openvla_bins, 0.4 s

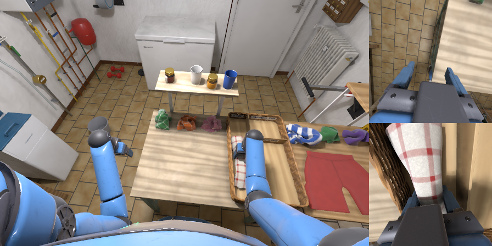R 330 197 941, 0 58 81, 100 8 -5, 57. L -313 152 807, 3 40 91, 99 8 -6, 80. Base. Head 6 54. Camera 918, 0 -58 -81

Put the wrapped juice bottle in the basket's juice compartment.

128 129 129 128 128 128 187 128 128 128 128 128 128 218 128 128 128 128 128
